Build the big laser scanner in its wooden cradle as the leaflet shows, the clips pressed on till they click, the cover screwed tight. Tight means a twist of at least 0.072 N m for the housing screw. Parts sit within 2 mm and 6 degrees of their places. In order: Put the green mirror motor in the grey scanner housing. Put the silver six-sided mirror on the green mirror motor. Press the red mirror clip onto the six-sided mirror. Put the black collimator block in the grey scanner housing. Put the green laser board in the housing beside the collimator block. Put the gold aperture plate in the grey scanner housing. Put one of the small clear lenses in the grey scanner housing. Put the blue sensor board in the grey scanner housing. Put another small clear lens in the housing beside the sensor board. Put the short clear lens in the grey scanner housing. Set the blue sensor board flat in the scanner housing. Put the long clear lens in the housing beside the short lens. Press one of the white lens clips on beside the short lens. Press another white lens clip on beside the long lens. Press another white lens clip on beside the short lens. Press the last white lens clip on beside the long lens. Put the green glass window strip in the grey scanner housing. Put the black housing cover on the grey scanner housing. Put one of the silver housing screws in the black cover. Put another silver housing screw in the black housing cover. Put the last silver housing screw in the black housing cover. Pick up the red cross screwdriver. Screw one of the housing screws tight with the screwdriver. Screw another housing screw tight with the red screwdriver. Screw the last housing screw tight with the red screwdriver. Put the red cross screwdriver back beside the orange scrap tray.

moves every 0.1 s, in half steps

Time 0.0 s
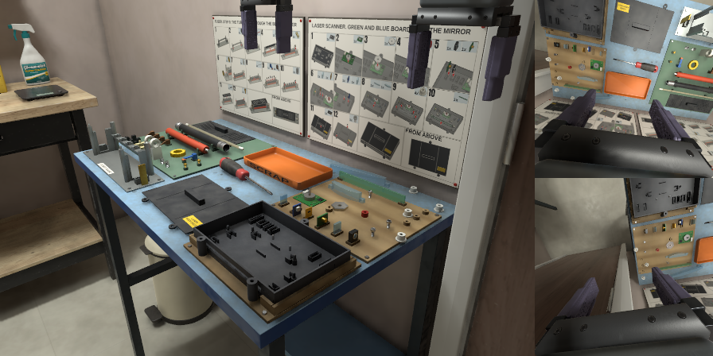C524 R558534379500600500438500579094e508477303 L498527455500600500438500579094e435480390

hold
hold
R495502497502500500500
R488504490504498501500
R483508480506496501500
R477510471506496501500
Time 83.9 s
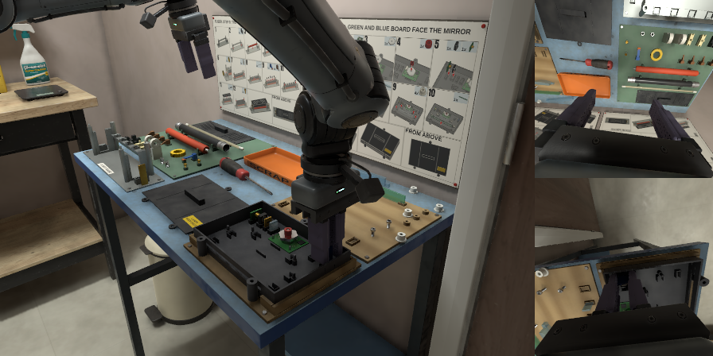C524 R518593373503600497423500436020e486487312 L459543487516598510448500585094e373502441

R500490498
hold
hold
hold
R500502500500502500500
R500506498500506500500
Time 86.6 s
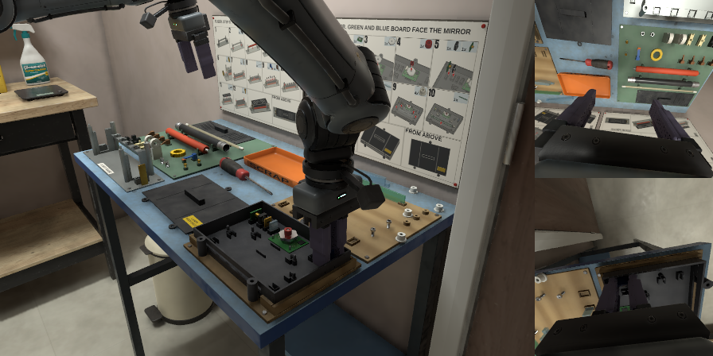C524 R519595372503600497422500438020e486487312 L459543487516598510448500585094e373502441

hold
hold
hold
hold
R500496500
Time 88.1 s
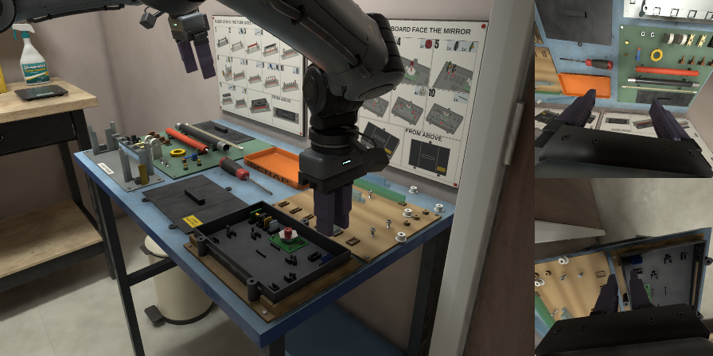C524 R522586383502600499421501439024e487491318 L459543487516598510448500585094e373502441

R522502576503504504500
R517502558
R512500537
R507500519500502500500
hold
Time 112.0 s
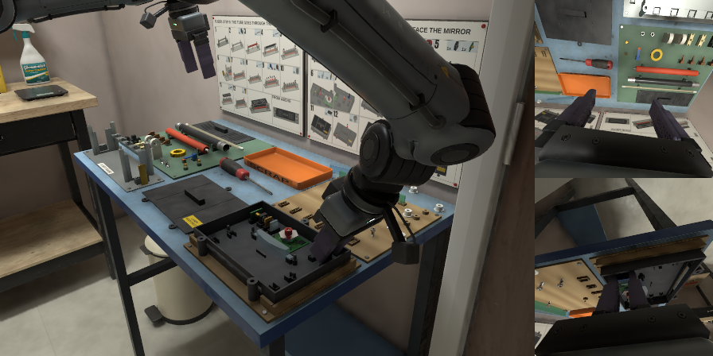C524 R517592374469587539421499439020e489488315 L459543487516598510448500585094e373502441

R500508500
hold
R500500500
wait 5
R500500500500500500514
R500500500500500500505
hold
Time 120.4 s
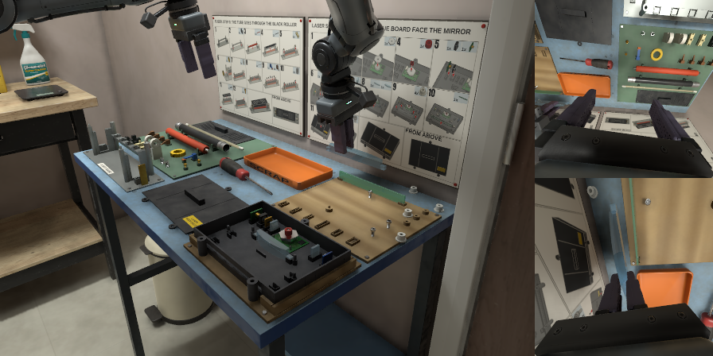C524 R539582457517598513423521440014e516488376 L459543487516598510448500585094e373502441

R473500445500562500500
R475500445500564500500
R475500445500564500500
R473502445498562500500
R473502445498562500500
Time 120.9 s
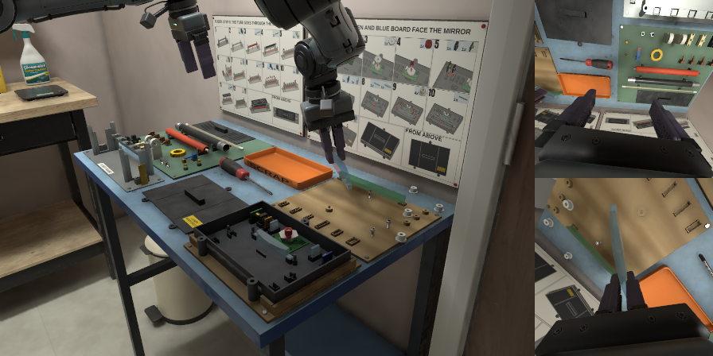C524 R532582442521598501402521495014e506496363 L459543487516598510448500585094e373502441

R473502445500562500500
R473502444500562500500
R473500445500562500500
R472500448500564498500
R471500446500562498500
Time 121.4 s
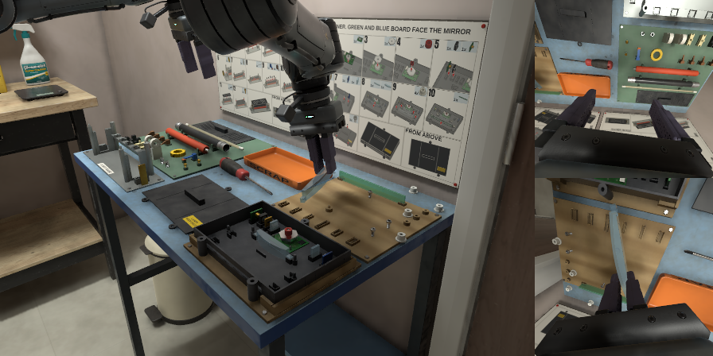C524 R523582426517598488420521556014e489502351 L459543487516598510448500585094e373502441

R471500446500562500500
R471500446500562500500
R472502448498562500500
R472502448498562500500
R470500448500562500500
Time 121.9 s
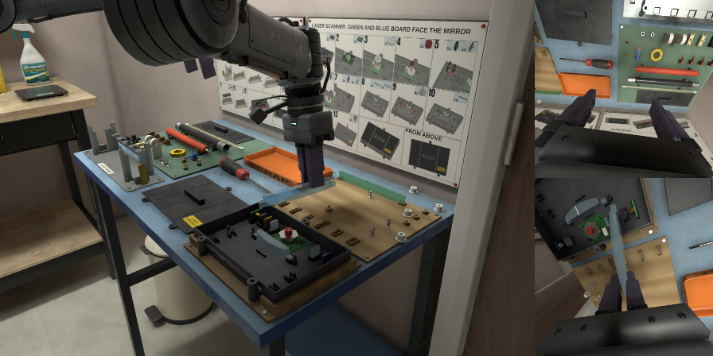C524 R516583412508598481460521589014e477503345 L459543487516598510448500585094e373502441

R469500446500562500500
R470500448500562500500
R470500450500562498500
R470500448500562498500
R470500448500562500500
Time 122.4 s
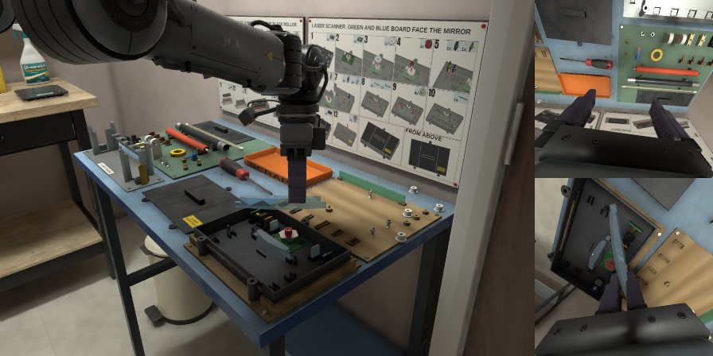C524 R508583398497598480518520596014e462502338 L459543487516598510448500585094e373502441

R472500450500562500500
R472502452498562500500
R470502450498562500500
R470502448500560500500
R467508442500552500500
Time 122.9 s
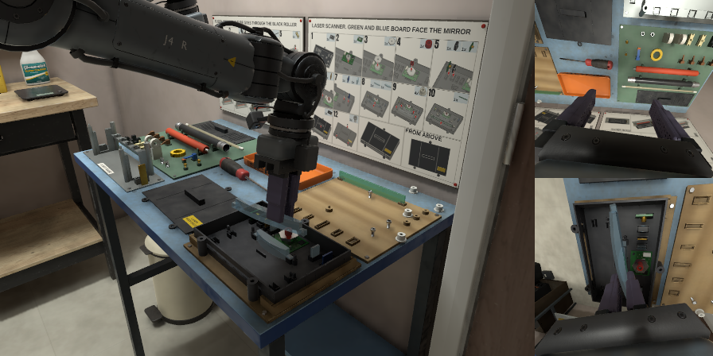C524 R500583384486598485568521570014e444499338 L459543487516598510448500585094e373502441

R467514442500540500500
R474516453500520500500
R485514470
R494506485498500498500
hold
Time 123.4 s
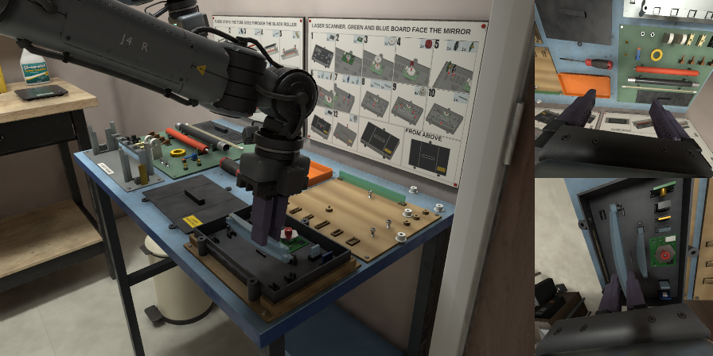C524 R495586374484598487577521560014e434495338 L459543487516598510448500585094e373502441

R500500500500500500500
hold
hold
R502502500502500500500
R502506500505498495500e489494496
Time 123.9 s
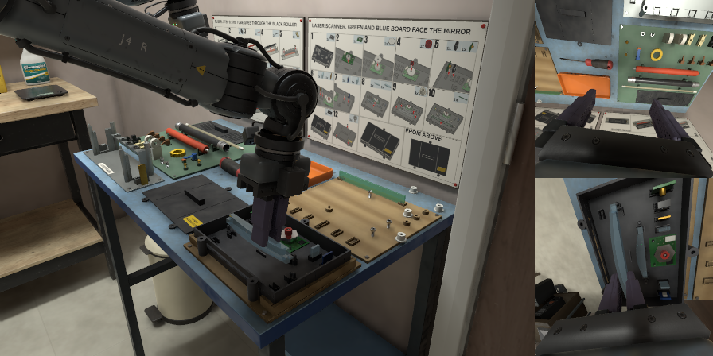C524 R495587375485598488577519560014e433495339 L459543487516598510448500585094e373502441

R502508500508498489500
R502510498510498486500
R502510502510498488500
R500510502
R502510500504500497500
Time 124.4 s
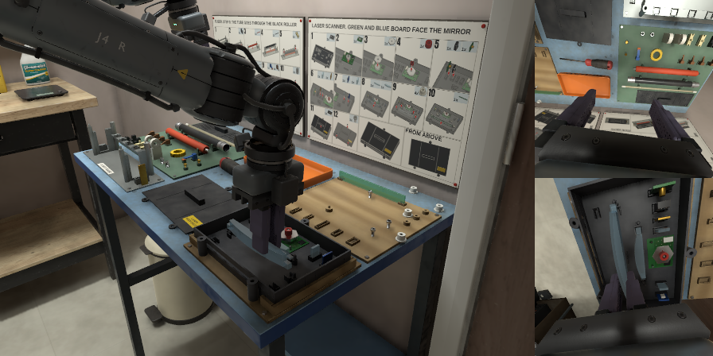C524 R495590374494600495577508563014e429493338 L459543487516598510448500585094e373502441

R502510500
R500510500
R500510500
R500510500
R500510500
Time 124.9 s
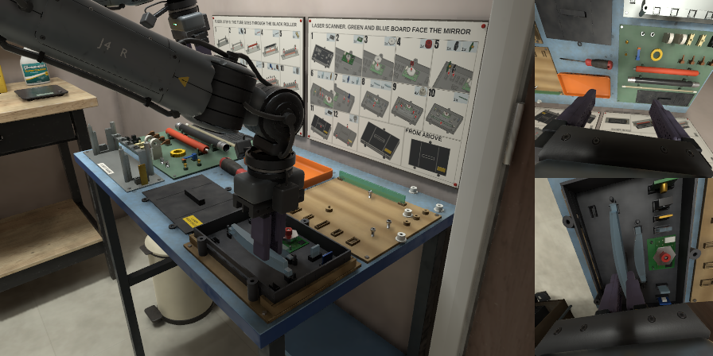C524 R496592374494600495578507563014e429493339 L459543487516598510448500585094e373502441

R500510500
R498510500
R498510500
R498500500
hold
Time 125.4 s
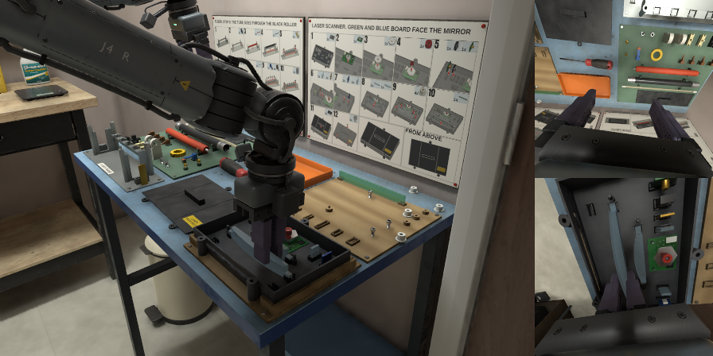C524 R496593374494600495578507563014e430493339 L459543487516598510448500585094e373502441

hold
hold
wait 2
R500500500498500502500
R498500500497500505500
R498502500495500505500
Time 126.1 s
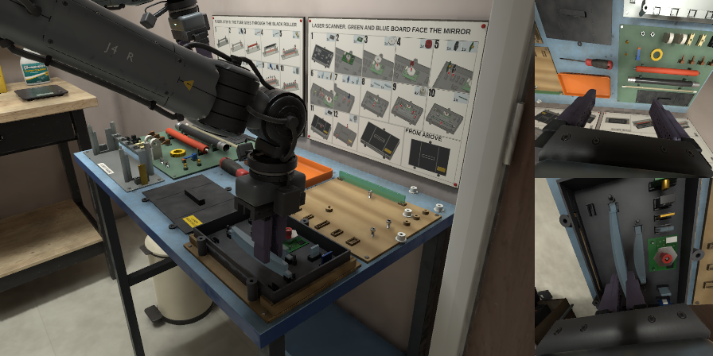C524 R496593374492599494578510562014e431494339 L459543487516598510448500585094e373502441

R498506500
R498508500500500502500
hold
hold
R500500500
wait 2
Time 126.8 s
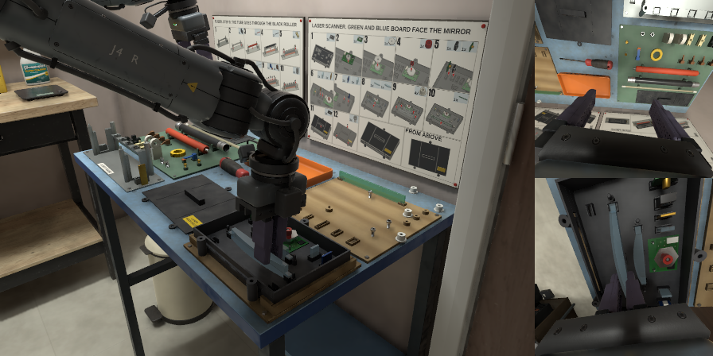C524 R496594374491599493577511562014e432495340 L459543487516598510448500585094e373502441

hold
R500500500500500500515
R500500500500500500506
hold
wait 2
R500498500
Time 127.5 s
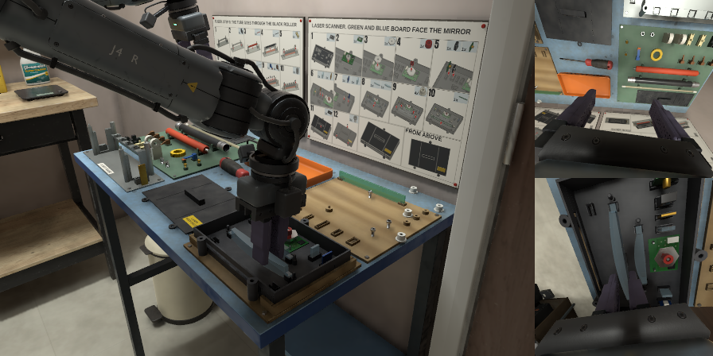C524 R496594374491599493577511562020e432495340 L459543487516598510448500585094e373502441

R500494500
R498486500
R500478500
R509470505
R524462512
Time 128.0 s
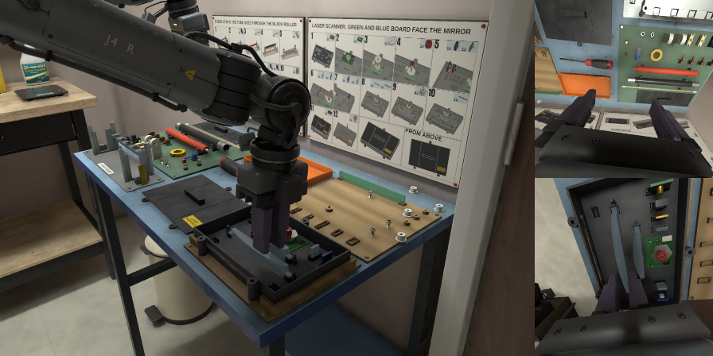C524 R497588375491599493577511562020e430494339 L458543487516598510448500585094e373502441

R549468529502500498500
R576486543501500496500
R589498549501500496500
R591500552503500495500
R589502551503500495500
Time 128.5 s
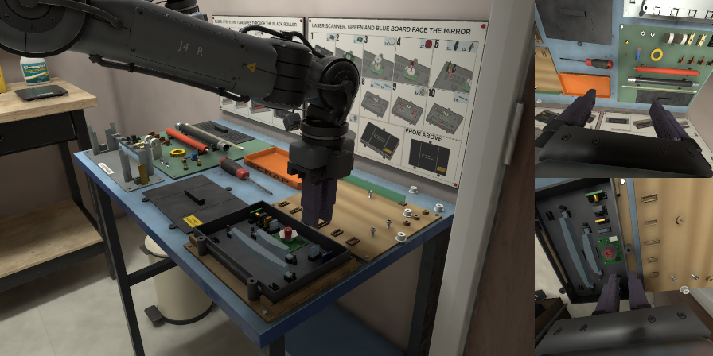C524 R518585387495600495578507562020e444501347 L459543487516598510448500585094e373502441

R591502550503502495500
R591500550503502495500
R589500551503500495500
R589502551503500495500
R591500550503500495500
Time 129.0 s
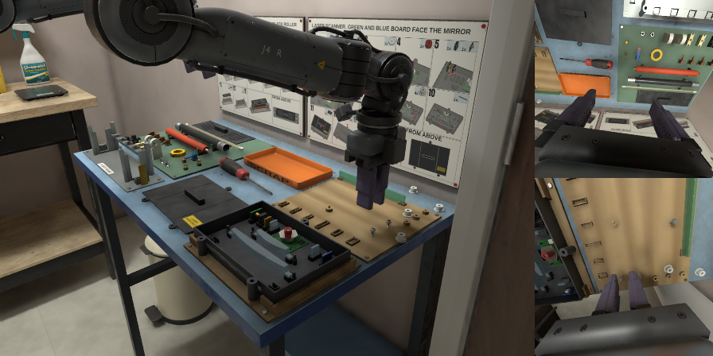C524 R543586401498600498579502562020e465505360 L459543487516598510448500585094e373502441

R589502549
R582508546502500498500
R567510538
R544508525502500498500
R522506513
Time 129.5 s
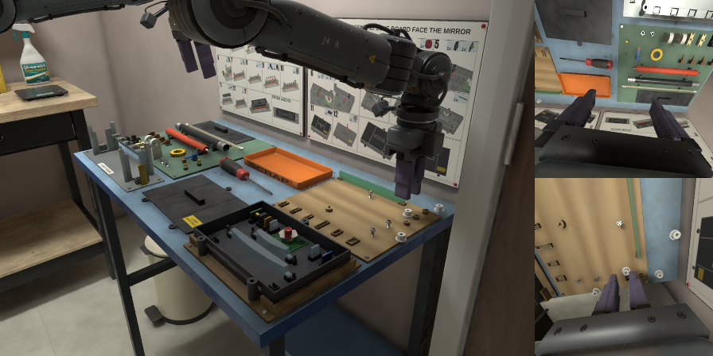C524 R561588411500600499578500562020e484503371 L459543487516598510448500585094e373502441

hold
R502500502
hold
R500500500500500500504
R500508498e505500493
R500518498
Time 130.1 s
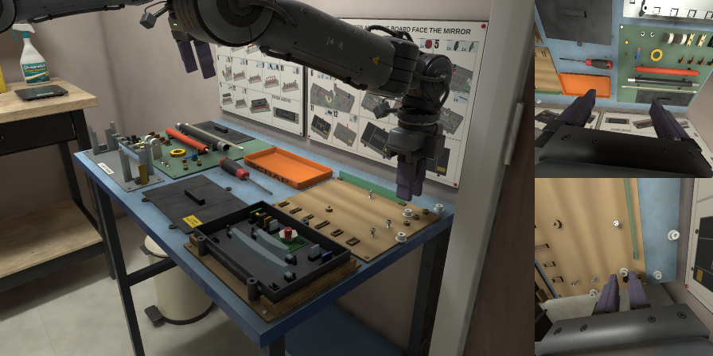C524 R561589411500600499579500562024e486503371 L459543487516598510448500585094e373502441

R500528498
R500536500502500500497
R500534498
R500526498
R500516500
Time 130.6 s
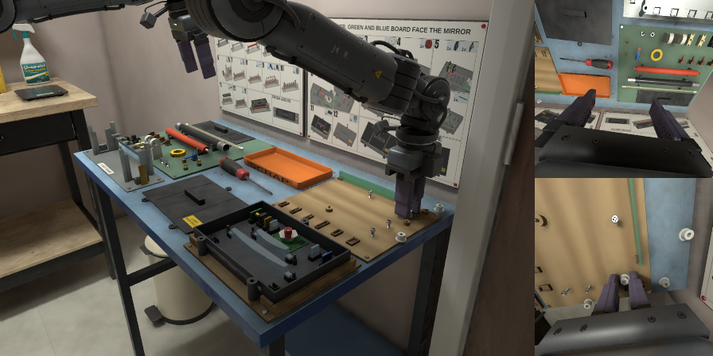C524 R561597411500600500579500562021e489502373 L459543487516598510448500585094e373502441

hold
hold
R500500500
hold
hold
R500500500500500500479
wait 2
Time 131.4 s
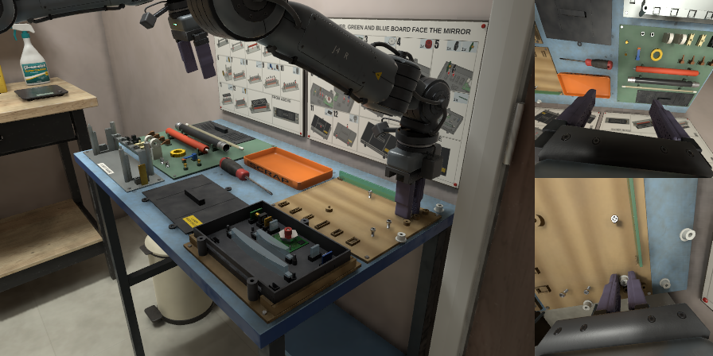C524 R561598411500600500578500562013e490501373 L459543487516598510448500585094e373502441

hold
hold
R500498500
R500494500
R500490500
R500486500
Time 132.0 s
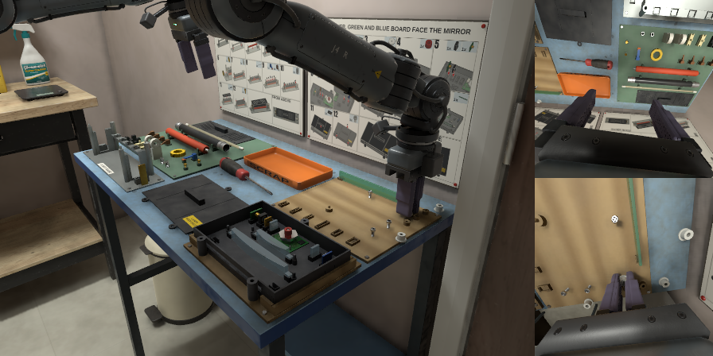C524 R561597411500600500578500562012e489502373 L459543487516598510448500585094e373502441

R500482500
R500476500
R492464499
R481450497
R452460491
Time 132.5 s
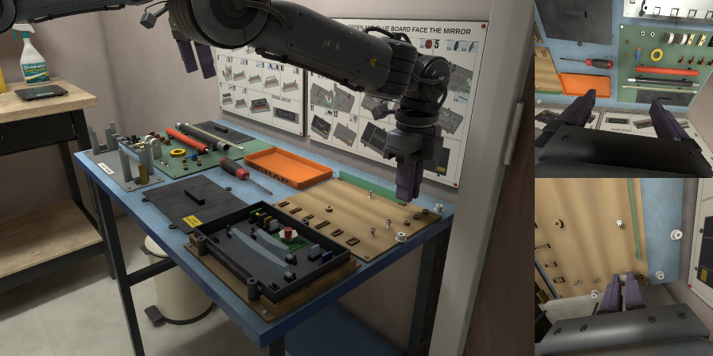C524 R558586411501600500578499562012e480504369 L459543487516598510448500585094e373502441

R421482484
R402498479
R396502480
R398502480
R398502480
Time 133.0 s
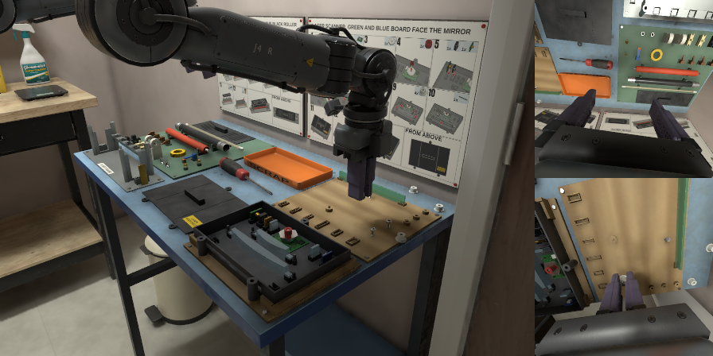C524 R534585406501600500578499562012e461505358 L459543487516598510448500585094e373502441

R398502480
R398502482
R398502482e444478438
R398502480
R404506479
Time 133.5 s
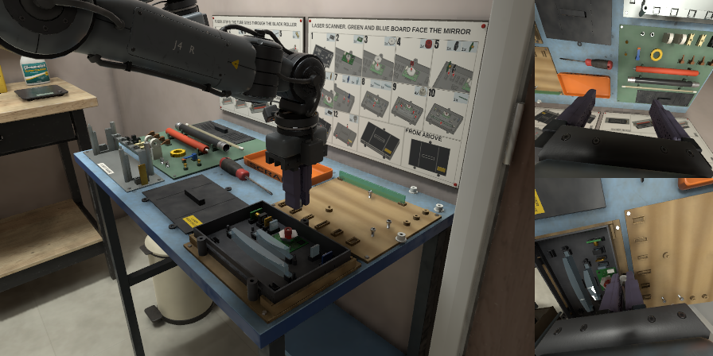C524 R506585400501600500578500562012e444500342 L459543487516598510448500585094e373502441

R406512482
R425516485
R450516490
R475512496
hold
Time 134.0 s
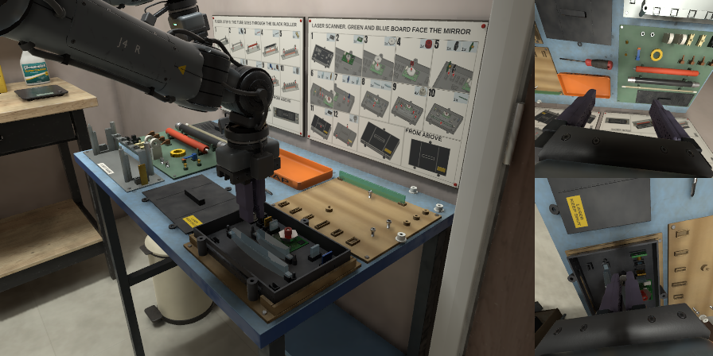C524 R489589397500600500578500562012e437495334 L459543487516598510448500585094e373502441

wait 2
R500500500
hold
R500504498
R500508498
R502510498
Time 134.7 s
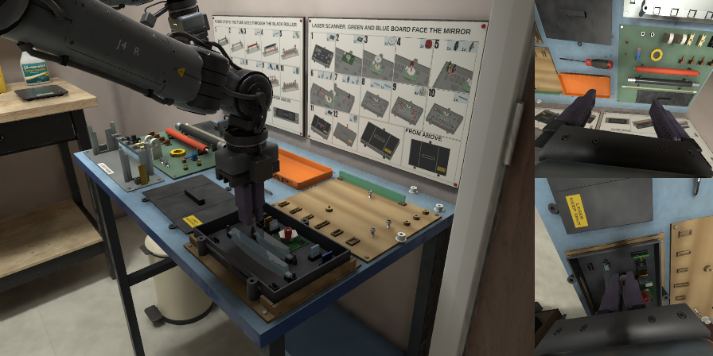C524 R489590397500600500578500562012e437495334 L459543487516598510448500585094e373502441

R502510498
R500510500
R500510500
R500510500
R500510500
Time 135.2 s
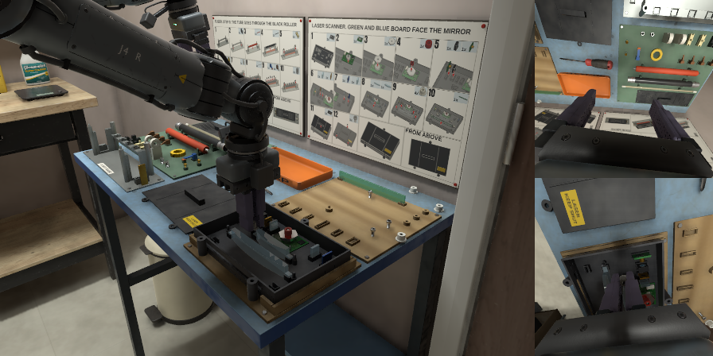C524 R489593396500600500578500562012e437496336 L459543487516598510448500585094e373502441

R500510500
R500510500
R500510500
R500508500
R500508500
hold
R500500500
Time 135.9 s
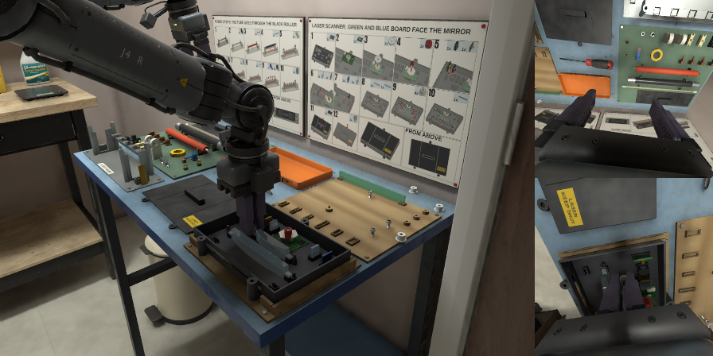C524 R489595397500600500578500562012e437496337 L459543487516598510448500585094e373502441

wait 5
R500500500500500500514
R500500500500500500505
hold
hold
hold
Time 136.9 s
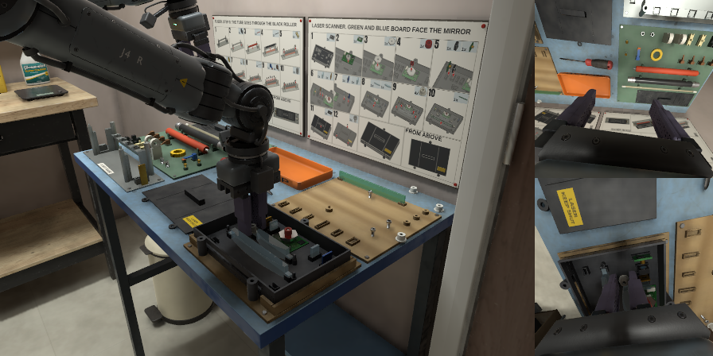C524 R489595397500600500578500562017e437496337 L459543487516598510448500585094e373502441

hold
hold
R500494500
R500488500
R500484498
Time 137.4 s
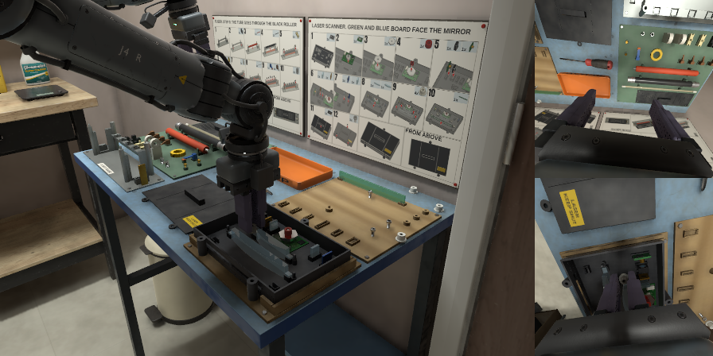C524 R489593396500600500578500562017e437496336 L459543487516598510448500585094e373502441

R504476499
R518466499
R540462498
R570476493
R594494493
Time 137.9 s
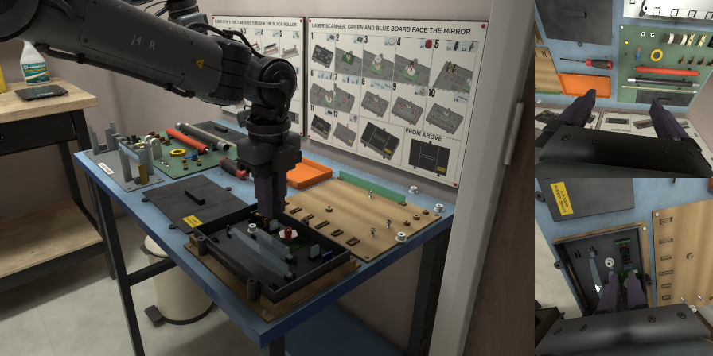C524 R500586395500600500578500562017e438496337 L458543487516598510448500585094e373502441

R602500492
R602500490
R602502490
R604502490
R604500490
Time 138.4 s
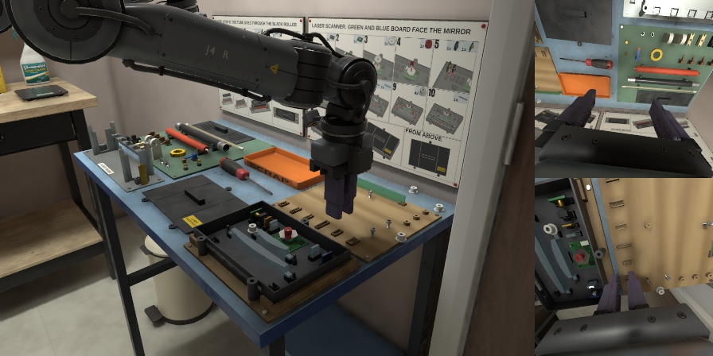C524 R529586393500600500578500562017e450503352 L459543487516598510448500585094e373502441

R600500490
R596504491
R588510492
R564510494
R540508496
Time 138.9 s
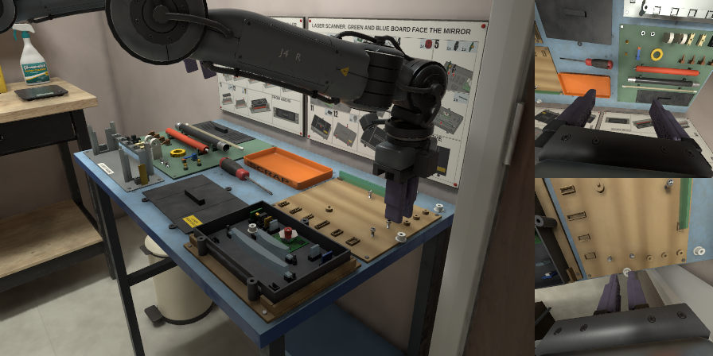C524 R551588391500600500578500562017e469505361 L459543487516598510448500585094e373502441

R516506498
hold
hold
R500510500500502500504
R502520498
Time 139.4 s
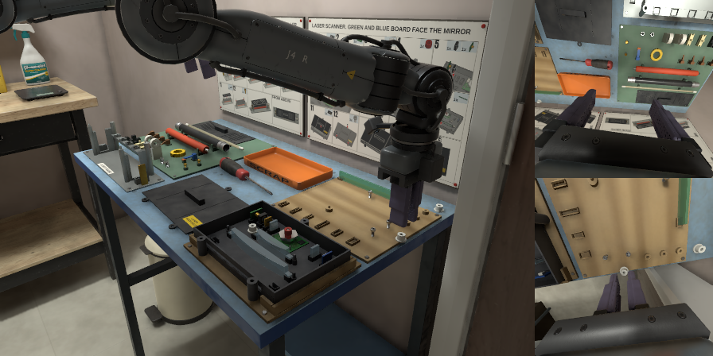C524 R552591391500600500579500561017e472505362 L459543487516598510448500585094e373502441

R502530498
R502536498
R500532500
R500522500
R500512500
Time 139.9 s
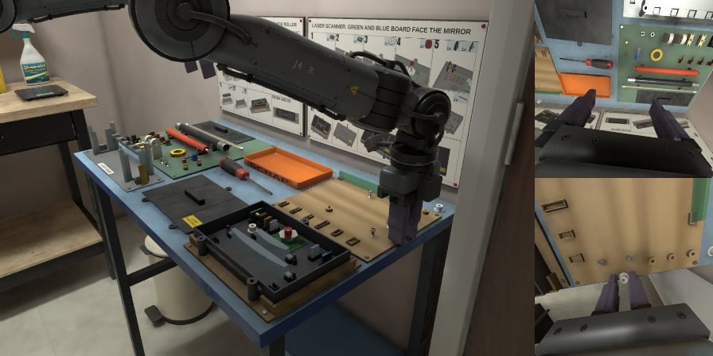C524 R552598390500600500579500561021e475505363 L459543487516598510448500585094e373502441

hold
hold
hold
R500500500500500500479
hold
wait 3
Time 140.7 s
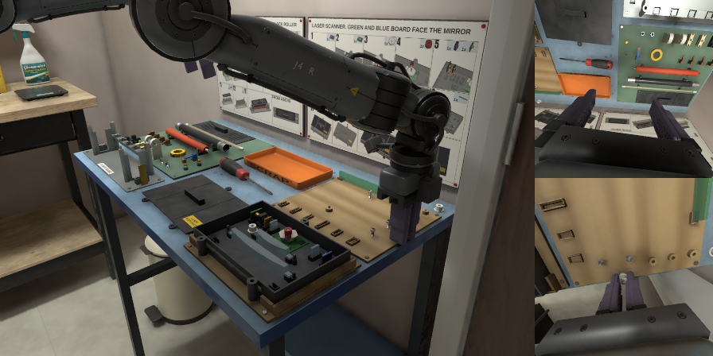C524 R552598390500600500579500561012e475505363 L459543487516598510448500585094e373502441

hold
R500498500
R500494500
R500490500
R500486500
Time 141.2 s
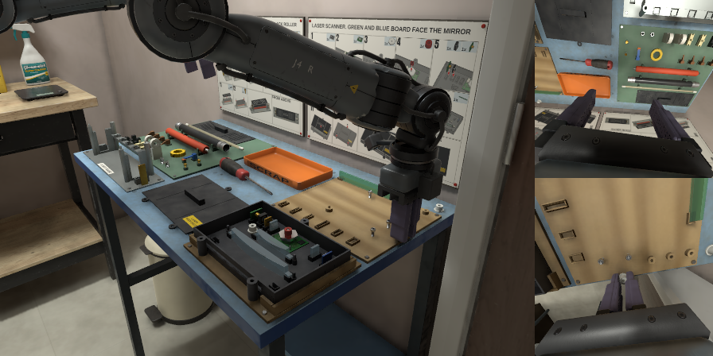C524 R552596390500600500579500561012e474505363 L459543487516598510448500585094e373502441

R500482500
R500476500
R492466501
R480452503
R454458505
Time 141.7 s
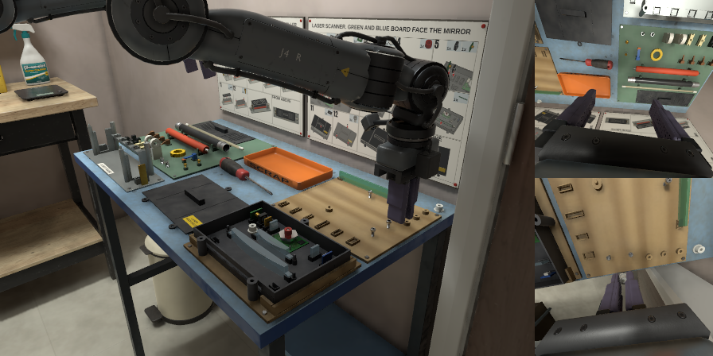C524 R549586391500600500579500561012e469505361 L459543487516598510448500585094e373502441

R422480508
R400496510e425492459
R394502511e426488453
R398502508e430484456
R396502510e435480458
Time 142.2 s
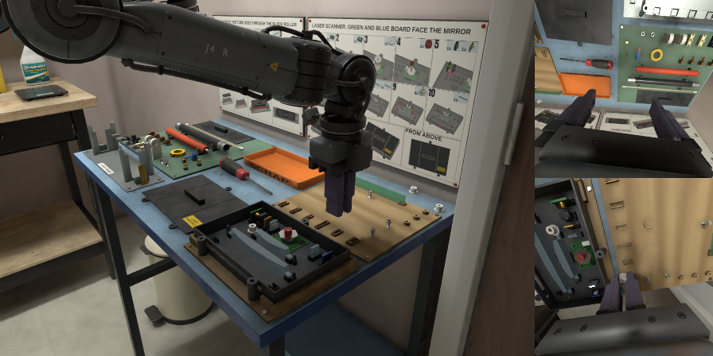C524 R523585393500600500579500561012e450503351 L459543487516598510448500585094e373502441

R396502510e444478452
R396502510e453476449
R396502510e463476447
R396502510e473474445
R398506510e484478450
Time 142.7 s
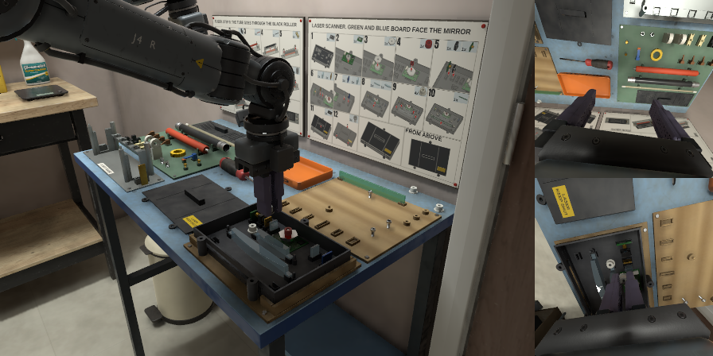C524 R494586396500600500579500561012e438496336 L459543487516598510448500585094e373502441

R405512511e492482461
R422516508e494488475
R446516504e496494488
R470510505e497498496
R488504502e498498500
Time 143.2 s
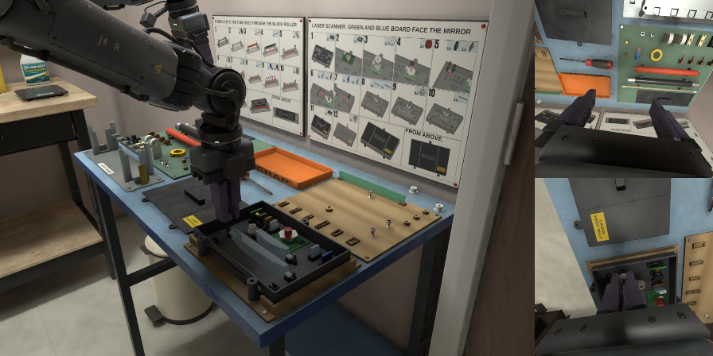C524 R478589398500600500579500561012e437493330 L459543487516598510448500585094e373502441

hold
hold
hold
R500502500
R502506500
R502510500
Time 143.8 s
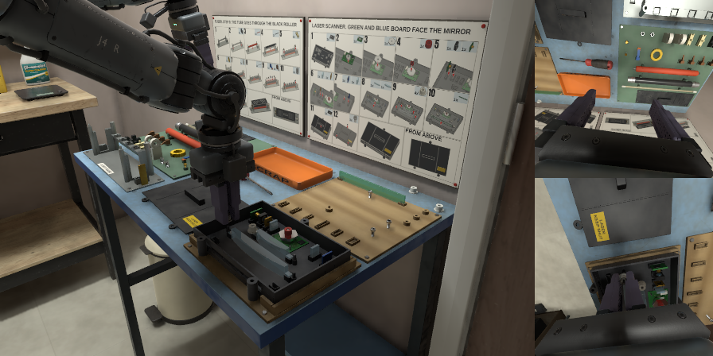C524 R478590398500600500579500561012e437493330 L459543487516598510448500585094e373502441

R502510500
R502510498
R502510498
R500510500
R500508502
